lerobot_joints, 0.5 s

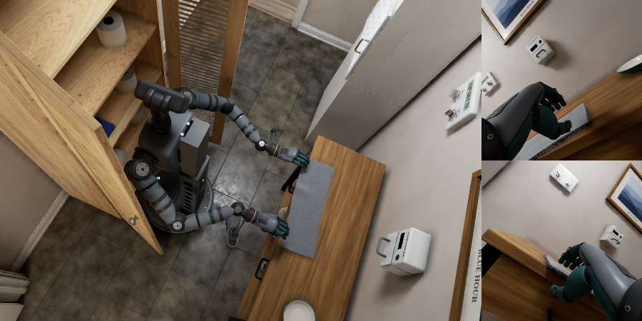R joints -44 37 -126 73 47 -30 -103, -560 -265 818, -80 -4 -60, -60 -3 80, 49, tips 15 15 124, 21 79 125, 4 79 125, -13 79 121, -27 81 110. L joints -57 24 -122 76 19 -41 -74, -580 139 879, -74 -1 -67, 67 1 -74, 31, tips 15 -24 124, 21 -70 126, 4 -70 125, -13 -71 122, -28 -72 109. Torso joints 604. Camera -346 549 2402, 4 -39 -92, -91 -39 13
{"right_j1.pos": -44.3, "right_j2.pos": 36.8, "right_j3.pos": -126.2, "right_j4.pos": 72.7, "right_j5.pos": 46.6, "right_j6.pos": -29.9, "right_j7.pos": -103.0, "right_grip.pos": 51, "right_thumb_x.pos": 14.8, "right_thumb_y.pos": 14.8, "right_thumb_z.pos": 124.0, "right_index_x.pos": 21.3, "right_index_y.pos": 79.0, "right_index_z.pos": 125.4, "right_middle_x.pos": 3.7, "right_middle_y.pos": 78.9, "right_middle_z.pos": 125.3, "right_ring_x.pos": -12.6, "right_ring_y.pos": 79.3, "right_ring_z.pos": 121.3, "right_little_x.pos": -27.2, "right_little_y.pos": 81.4, "right_little_z.pos": 109.5, "left_j1.pos": -56.5, "left_j2.pos": 24.2, "left_j3.pos": -122.2, "left_j4.pos": 75.5, "left_j5.pos": 18.6, "left_j6.pos": -41.4, "left_j7.pos": -74.3, "left_grip.pos": 33, "left_thumb_x.pos": 15.1, "left_thumb_y.pos": -23.6, "left_thumb_z.pos": 124.1, "left_index_x.pos": 21.2, "left_index_y.pos": -70.0, "left_index_z.pos": 125.5, "left_middle_x.pos": 3.8, "left_middle_y.pos": -69.7, "left_middle_z.pos": 125.1, "left_ring_x.pos": -12.6, "left_ring_y.pos": -70.8, "left_ring_z.pos": 121.9, "left_little_x.pos": -27.7, "left_little_y.pos": -72.4, "left_little_z.pos": 109.2, "t1.pos": 603.7}

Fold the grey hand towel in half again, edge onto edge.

{"right_j1.pos": -46.3, "right_j2.pos": 29.6, "right_j3.pos": -128.6, "right_j4.pos": 58.9, "right_j5.pos": 61.0, "right_j6.pos": -24.4, "right_j7.pos": -114.4, "right_grip.pos": 46, "right_thumb_x.pos": 14.8, "right_thumb_y.pos": 16.9, "right_thumb_z.pos": 124.0, "right_index_x.pos": 21.3, "right_index_y.pos": 77.0, "right_index_z.pos": 125.4, "right_middle_x.pos": 3.7, "right_middle_y.pos": 76.7, "right_middle_z.pos": 125.3, "right_ring_x.pos": -12.6, "right_ring_y.pos": 77.3, "right_ring_z.pos": 121.3, "right_little_x.pos": -27.2, "right_little_y.pos": 79.4, "right_little_z.pos": 109.5, "left_j1.pos": -56.6, "left_j2.pos": 24.2, "left_j3.pos": -122.2, "left_j4.pos": 75.6, "left_j5.pos": 18.6, "left_j6.pos": -41.5, "left_j7.pos": -74.2, "left_grip.pos": 33, "left_thumb_x.pos": 15.2, "left_thumb_y.pos": -24.2, "left_thumb_z.pos": 124.2, "left_index_x.pos": 21.2, "left_index_y.pos": -69.5, "left_index_z.pos": 125.5, "left_middle_x.pos": 3.9, "left_middle_y.pos": -69.8, "left_middle_z.pos": 125.1, "left_ring_x.pos": -12.6, "left_ring_y.pos": -70.9, "left_ring_z.pos": 121.8, "left_little_x.pos": -27.7, "left_little_y.pos": -72.6, "left_little_z.pos": 109.2, "t1.pos": 603.7}
